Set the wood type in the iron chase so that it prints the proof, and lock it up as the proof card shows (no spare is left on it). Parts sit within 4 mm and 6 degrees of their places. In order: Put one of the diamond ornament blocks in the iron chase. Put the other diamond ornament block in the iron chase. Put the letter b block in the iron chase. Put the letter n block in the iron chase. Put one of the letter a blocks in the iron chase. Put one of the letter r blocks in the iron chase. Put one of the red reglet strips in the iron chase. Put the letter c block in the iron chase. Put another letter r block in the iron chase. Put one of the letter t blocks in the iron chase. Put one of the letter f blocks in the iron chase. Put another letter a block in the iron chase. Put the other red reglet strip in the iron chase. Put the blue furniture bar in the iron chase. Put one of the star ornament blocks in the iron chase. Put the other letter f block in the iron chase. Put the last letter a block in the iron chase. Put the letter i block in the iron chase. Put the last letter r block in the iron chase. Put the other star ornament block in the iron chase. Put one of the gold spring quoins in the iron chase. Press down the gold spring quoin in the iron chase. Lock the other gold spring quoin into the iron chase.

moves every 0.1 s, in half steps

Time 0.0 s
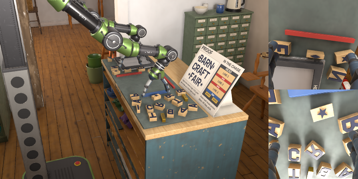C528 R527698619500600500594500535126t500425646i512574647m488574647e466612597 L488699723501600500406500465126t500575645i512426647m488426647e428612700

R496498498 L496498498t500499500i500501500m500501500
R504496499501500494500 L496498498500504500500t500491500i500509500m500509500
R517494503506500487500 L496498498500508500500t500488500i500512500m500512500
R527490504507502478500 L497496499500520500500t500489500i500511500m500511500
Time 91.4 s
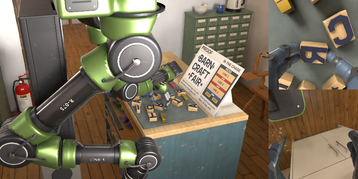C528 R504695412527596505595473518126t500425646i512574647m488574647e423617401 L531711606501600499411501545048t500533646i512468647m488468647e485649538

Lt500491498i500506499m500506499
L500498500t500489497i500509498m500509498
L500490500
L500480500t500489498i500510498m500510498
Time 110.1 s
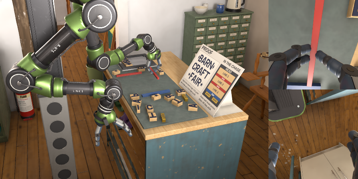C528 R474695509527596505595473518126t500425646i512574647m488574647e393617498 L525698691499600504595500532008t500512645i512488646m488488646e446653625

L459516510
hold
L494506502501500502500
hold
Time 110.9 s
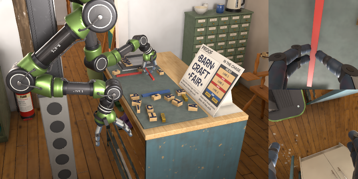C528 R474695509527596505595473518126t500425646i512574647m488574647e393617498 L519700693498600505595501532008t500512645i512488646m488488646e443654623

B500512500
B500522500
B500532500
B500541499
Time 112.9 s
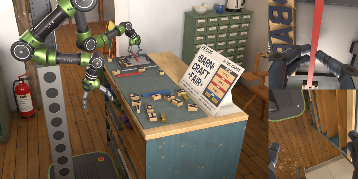C528 R449696586527596505595473517126t500425646i512574647m488574647e367618576 L495700769498600506595501531008t500512645i512488646m488488646e419654700

hold
hold
hold
hold
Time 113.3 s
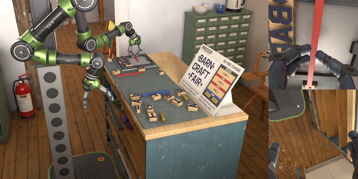C528 R449695586527596505595473517126t500425646i512574647m488574647e368617575 L495700769498600505595501531008t500512645i512488646m488488646e419654700

hold
hold
L501504497
L499510498
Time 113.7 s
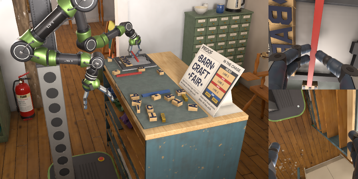C528 R449695586527596505595473517126t500425646i512574647m488574647e368617575 L495701769498600505595501531008t500512645i512488646m488488646e419654700

L499510498
hold
L500502500
Lm500509497
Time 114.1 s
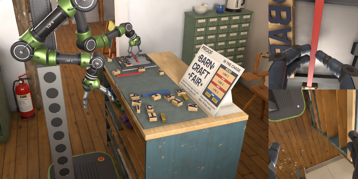C528 R449695586527596505595473517126t500425646i512574647m488574647e368617575 L495702769498600505595501531008t500512645i512488646m488488646e419654700

hold
hold
L495502496500498500500
L492504496499496498500
L492508496
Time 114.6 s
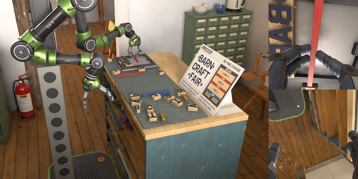C528 R449695586527596505595473517126t500425646i512574647m488574647e368617575 L495702769498600505595500532007t500512645i512488646m488488646e418654700

L494510499500496500500
L497516499
L497520499
L499522498500500500500
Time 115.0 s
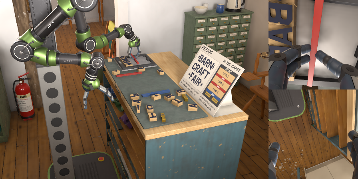C528 R449695586527596505595473517126t500425646i512574647m488574647e368617575 L494705769498600505594501534007t500512645i512488646m488488646e418654699

L501520497
L501514494
L503506491
L502502492499500498500
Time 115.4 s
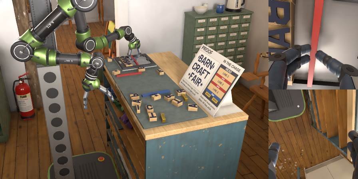C528 R449695586527596505595473517126t500425646i512574647m488574647e368617575 L494708769498600505594500533007t500512645i512488646m488488646e418654699

L502502492496500498500
L499506496493500497500
L501510497491500497500
L499512498492500498500
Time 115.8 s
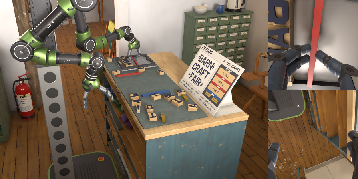C528 R449695586527596505595473517126t500425646i512574647m488574647e368617575 L494709769499600502594500533007t500512645i512488646m488488646e418654700

L501514497
L501510497497500499500
L502508496
hold
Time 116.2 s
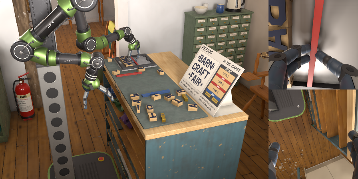C528 R449695586527596505595473517126t500425646i512574647m488574647e368617575 L494711769500600500594500533007t500512645i512488646m488488646e419654701

hold
hold
L501498494t500496498i500504498m500504498
L501490494t500499500i500501500m500501500
L499472496t500501500i500498500m500499500
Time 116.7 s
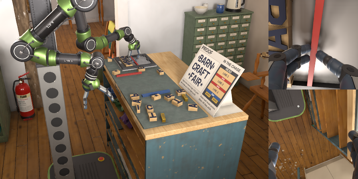C528 R449695586527596505595473517126t500425646i512574647m488574647e368618575 L495710769500600500594500533009t500514645i512488646m488487647e419654700

L499456496499500503500t500502500i500497500m500497500
L491458497495502515500t500504500i500496500m500496500
L483474497489502531500t500508500i500492500m500492500
L481488496486502540500t500516500i500485500m500485500
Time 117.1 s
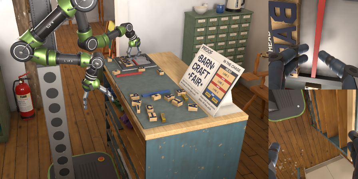C528 R449695586527596505595473517126t500425646i512574647m488574647e368617575 L493704768492600498594508533018t500518645i512483646m488483647e421653702

L479498497486502545500t500522500i500478500m500478500
L486510497488502537500t500519500i500480500m500480500
L493520497492500527500t500512500
L495522496494500516500
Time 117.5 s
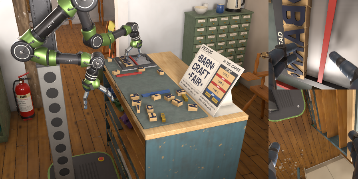C528 R449695586527596505595473517126t500425646i512574647m488574647e368617575 L490706768469595490590532530064t500541645i512460647m488460647e428651708

L492516496
L483508492
L473504489
L468506488
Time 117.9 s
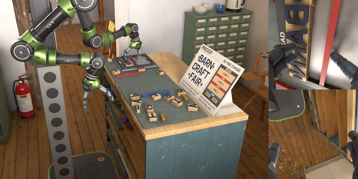C528 R449695586527596505595473517126t500425646i512574647m488574647e368617575 L488707767468594490589534530066t500542645i512459646m488459647e428651708

L466506489
L465504490
L463504488
L463504488
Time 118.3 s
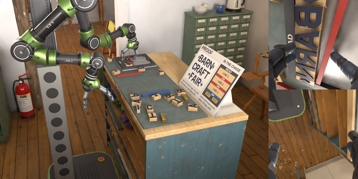C528 R449696586527596505595473517126t500425646i512574647m488574647e368617575 L482707765468594490589533530066t500542645i512459646m488459647e424652705

L465506487
L472506490t500501501
L480506492
L487506494
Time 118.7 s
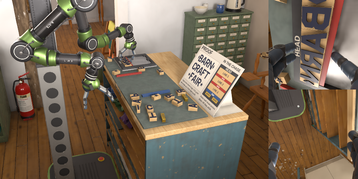C528 R449695586527596505595473517126t500425646i512574647m488574647e368617575 L479707764469594490589533530068t500544646i512459646m488459647e421653703

hold
Lt500498500
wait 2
L503506498t500497500
L511504502
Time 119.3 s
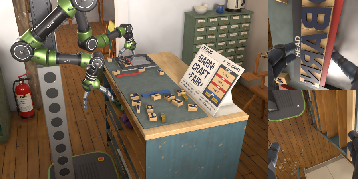C528 R449696586527596505595473517126t500425646i512574647m488574647e368617575 L478707764469594490589533530067t500543645i512459646m488459647e421653702

L512496504
L511486502t500499501
L507466503t500501501
L504452499t500501500
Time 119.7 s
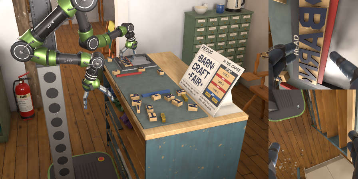C528 R449695586527596505595473517126t500425646i512574647m488574647e368618575 L480705765467594489589534530065t500541646i512459646m488459647e422653704

L503458501503506501500
L506474501506512501500
L514484503511526502500t500501500
L522486505518540505500
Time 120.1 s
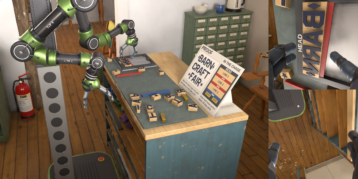C528 R449695586527596505595473517126t500425646i512574647m488574647e368617575 L481700765466594494591534525066t500542646i512459646m488459647e423653704

L534484504526558507500
L545480504532572508500
L557478503533580510500
L565478500534582511500
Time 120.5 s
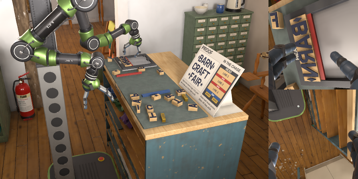C528 R449695586527596505595473517126t500425646i512574647m488574647e368617575 L488697767465591523593537495066t500542646i512459646m488459647e424653702

L573478498534584511500
L579482493532584512500
L588486488532584515500
L592492480530584516500
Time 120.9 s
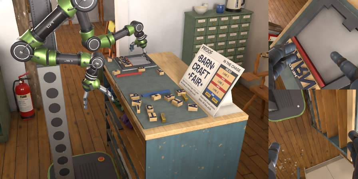C528 R449695586527596505595473517126t500425646i512574647m488574647e368617575 L502693767478581555578548460066t500542646i512459646m488459647e427652701

L597494470528584517500
L599494461529586519500
L602494452529586519500
L602490445528586517500
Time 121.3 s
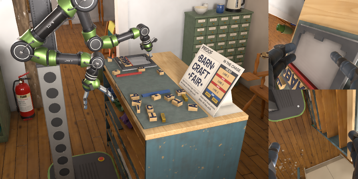C528 R449695586527596505595473517126t500425646i512574647m488574647e368617575 L520692762502568573545564438066t500542646i512459646m488459647e431652699

L604486432529586515500
L600482420530586513500
L597480407530586513500
L593478398530586513500
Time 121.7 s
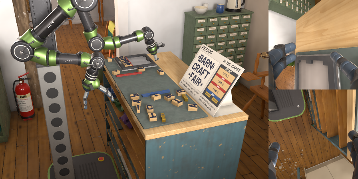C528 R449695586527596505595473517126t500425646i512574647m488574647e368617575 L536690751531558575511577437066t500542646i512459646m488459647e434651697

L591480387529586512500
L586480379531586511500
L580484371532586512500
L574486365532586512500
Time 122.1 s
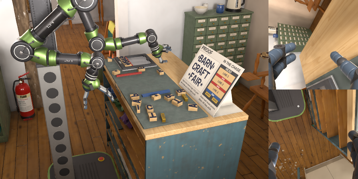C528 R449695586527596505595473517126t500425646i512574647m488574647e368617575 L552686732562549561476586455066t500542646i512459646m488459647e437650694

L564490357532586512500
L554492352532586512500
L539496345535586513500
L528498343535586513500
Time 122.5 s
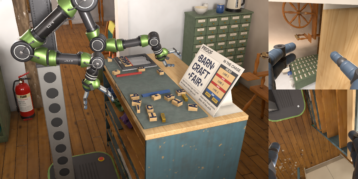C528 R449696586527596505595473517126t500425646i512574647m488574647e368617575 L564685707583545533455589491066t500542646i512459646m488459647e440649690

L518500345535584513500
L509502346534584511500
L497504346535584510500
L487508348537586512500
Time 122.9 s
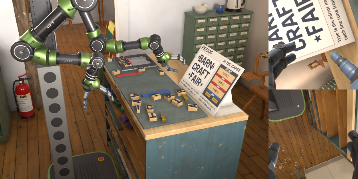C528 R449696586527596505595473517126t500425646i512574647m488574647e368617575 L567685676587549495456582537066t500542646i512459646m488459647e441649685

L473514350538584511500
L464520354538584511500
L454522358538584511500
L448524362540584510500
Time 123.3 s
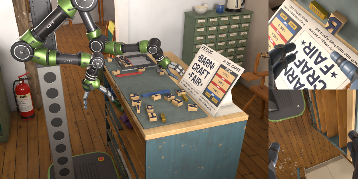C528 R449696586527596505595473517126t500425646i512574647m488574647e368617575 L562688650574559467479567571066t500542646i512459646m488459647e442648681

L439522368540582510500
L436520374542582509500
L431512385540582507500
L427508397541582504500
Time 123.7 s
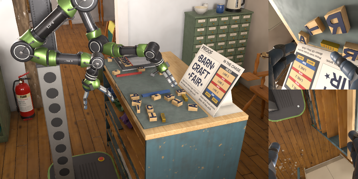C528 R449696586527596505595473517126t500425646i512574647m488574647e368617575 L551692627550572452516547587066t500542646i512459646m488459647e442647675

L422504407540580502500
L419506417542580501500
L417512425544580502500
L418518434545578504500
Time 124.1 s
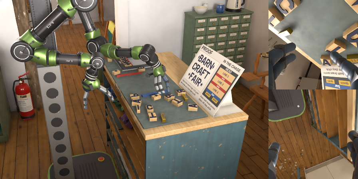C528 R449696586527596505595473517126t500425646i512574647m488574647e368617575 L537694612526585454556526579066t500542646i512459646m488459647e440647671

L421522442548578504500
L423524448549578506500
L424524454551578505500
L429524461551576505500
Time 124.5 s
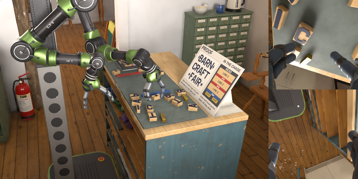C528 R449696586527596505595473517126t500425646i512574647m488574647e368617575 L523699603506596474586508551066t500542646i512459646m488459647e439646665

L439516469545566504500
L453508476537556502500
L466502484526540500500
L477500491516526499500
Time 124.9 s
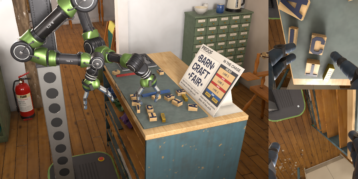C528 R449696586527596505595473517126t500425646i512574647m488574647e368617575 L515701599500600495598501521066t500542646i512459646m488459647e438645660

L488498496509514499500
hold
hold
hold
hold
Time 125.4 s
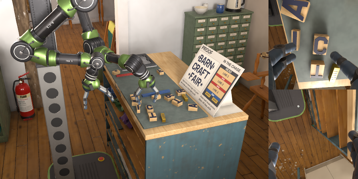C528 R449696586527596505595473517126t500425646i512574647m488574647e368617575 L513701598500600501599500513066t500542646i512459646m488459647e437645660

hold
L499498503
L499498506
hold
L498500504
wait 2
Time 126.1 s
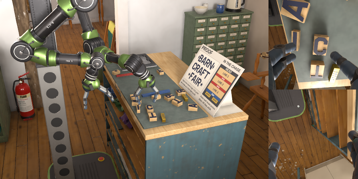C528 R449696586527596505595473517126t500425646i512574647m488574647e368617575 L512701598500600501599500513066t500542646i512459646m488459647e437645660

L517504503498498501500t500492500i500508500m500508500
L530510506t500498500i500502500m500502500
L530518506t500494499i500505500m500505500
L517528503500498500500t500495500i500505500m500505500
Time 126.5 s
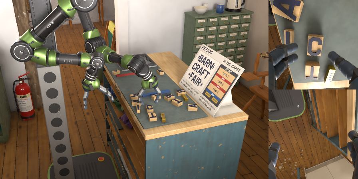C528 R449696586527596505595473517126t500425646i512574647m488574647e368617575 L516702599499600500599501514058t500538646i512463647m488463647e439644659

L506536501t500495500
L501540502t500496500i500505500m500505500
L500534500t500496500i500503500
L498528501t500492498i500506499m500506499
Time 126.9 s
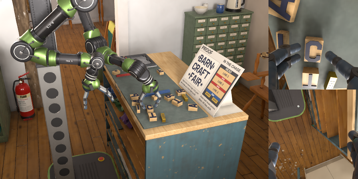C528 R449696586527596505595473517126t500425646i512574647m488574647e368617575 L517709599499600500599501515046t500532646i512469647m488469647e440643658

L498518501t500498500i500502500m500502500
L498512501t500502500
hold
Li500499500m500499500
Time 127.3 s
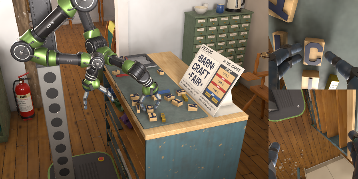C528 R449696586527596505595473517126t500425646i512574647m488574647e368617575 L517711599500600500599500514044t500531645i512470646m488470647e441643658

hold
L499498503
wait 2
Lt500496500i500505500m500505500
hold
Lt500496500i500505500m500505500
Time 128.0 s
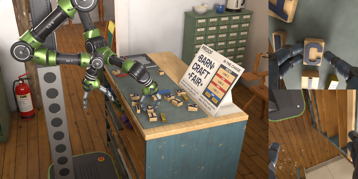C528 R449696586527596505595473517126t500425646i512574647m488574647e368617575 L517711599500600500599500515037t500528645i512474646m488474647e441643658

Lt500496500i500505500m500505500
Lt500496500i500505500m500505500
Lt500499500i500505500m500505500
L498494501t500498499i500501499m500502499
L498486501t500493498i500504498m500504498
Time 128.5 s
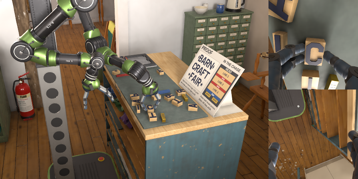C528 R449696586527596505595473517126t500425646i512574647m488574647e368617575 L517711599500600500599500515033t500527645i512477647m488477647e441643658

L498472501t500489497i500506498m500506498
L498456501t500489497i500507498m500507498
L497448502499496498500i500508498m500508498
L498454501494490494500
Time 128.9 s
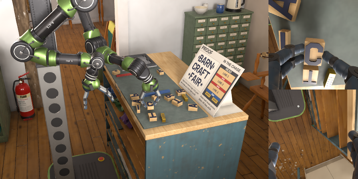C528 R449696586527596505595473517126t500425646i512574647m488574647e368617575 L517705599500600500599500515031t500525645i512477646m488477646e440643658

L498460504489476491500
L498466504484460487500
L498466508480440484500
L496466512477420487500
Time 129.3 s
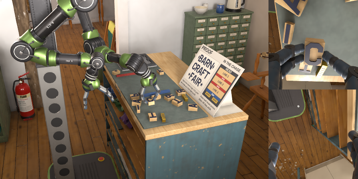C528 R449696586527596505595473517126t500425646i512574647m488574647e368617575 L517699599508599492593496535031t500525645i512477646m488477646e437645660

L493468526472406490500
L493468543470398494500
L491470566465396494500
L489468586461398492500
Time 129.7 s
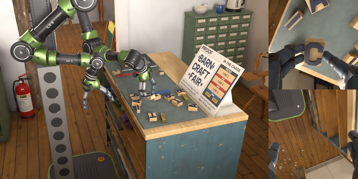C528 R449696586527596505595473517126t500425646i512574647m488574647e368617575 L516693605520596482559502581031t500525645i512477646m488477646e435647663

L488472601457400493500
L487476607454400492500
L485480608451402494500
L485482608448404494500
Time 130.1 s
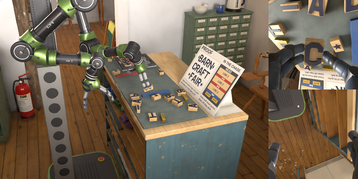C528 R449696586527596505595473517126t500425646i512574647m488574647e368617576 L515689622538589474505526596031t500525645i512477646m488477646e428651674

L485484608446406495500
L487486607445408496500
L487488607445410500500
L485492605447412506500
